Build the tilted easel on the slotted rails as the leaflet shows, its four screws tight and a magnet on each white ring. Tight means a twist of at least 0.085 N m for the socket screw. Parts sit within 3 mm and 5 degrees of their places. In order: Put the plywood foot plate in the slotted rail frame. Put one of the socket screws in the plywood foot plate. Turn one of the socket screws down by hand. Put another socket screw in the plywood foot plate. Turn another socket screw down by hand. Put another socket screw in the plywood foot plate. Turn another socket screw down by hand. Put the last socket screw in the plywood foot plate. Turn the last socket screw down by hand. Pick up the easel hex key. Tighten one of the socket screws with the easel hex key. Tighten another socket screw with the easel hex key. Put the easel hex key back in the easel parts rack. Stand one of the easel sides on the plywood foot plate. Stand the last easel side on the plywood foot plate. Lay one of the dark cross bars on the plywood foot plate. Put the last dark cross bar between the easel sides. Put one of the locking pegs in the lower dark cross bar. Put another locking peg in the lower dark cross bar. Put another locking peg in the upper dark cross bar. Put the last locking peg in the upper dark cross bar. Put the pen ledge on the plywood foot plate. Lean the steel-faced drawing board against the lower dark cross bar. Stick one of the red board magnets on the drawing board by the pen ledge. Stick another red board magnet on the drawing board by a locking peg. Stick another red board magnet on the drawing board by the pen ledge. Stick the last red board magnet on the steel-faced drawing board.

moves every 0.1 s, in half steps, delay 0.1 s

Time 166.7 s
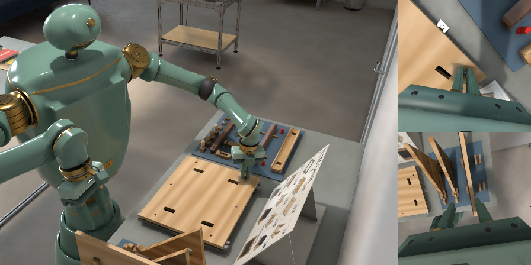C534 R444685425523597488460498408045e364655420 L548751544500600499599500512008e512693608

L501498502500502500500
hold
hold
L501490502500500500515
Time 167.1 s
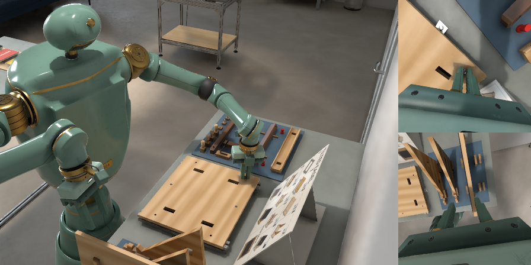C534 R444685425523597488460498408045e364655420 L548751544499600499599501510008e512693608

L500480503
L500470503
L498474501
L499476498
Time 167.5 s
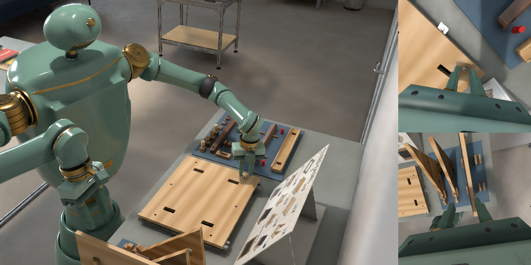C534 R444685425523597488460498408045e364655420 L548747545499600499599501510023e513692609

L499478498
L500486500
hold
hold
